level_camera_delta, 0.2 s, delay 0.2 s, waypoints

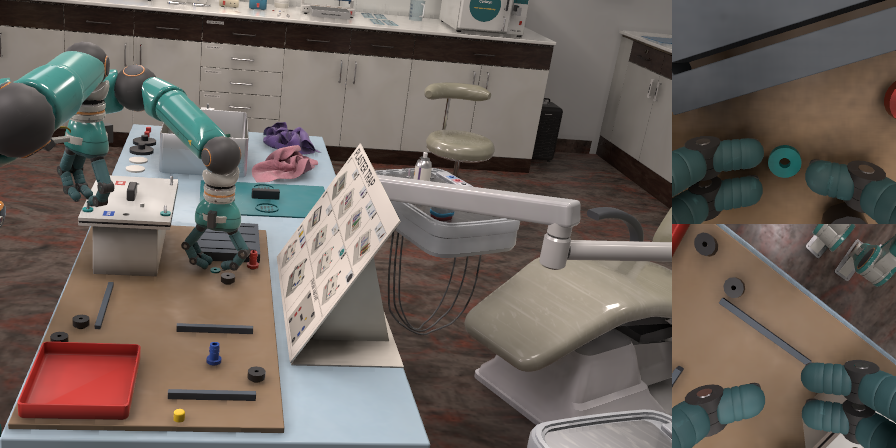R -370 520 1307, 1 100 -1, -72 1 69, 19, tips 0 -19 130, 12 17 131, -12 17 131. L -169 704 1483, 0 100 0, 98 0 -22, 23, tips 0 20 129, 12 -19 131, -12 -19 130. Base. Camera 720, 4 37 93, 99 -10 0

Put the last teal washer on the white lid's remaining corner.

R500500500500500500501t500500500i500499500m500500500 L499509500500500500488t500494500i500507500m500507500 B500501500
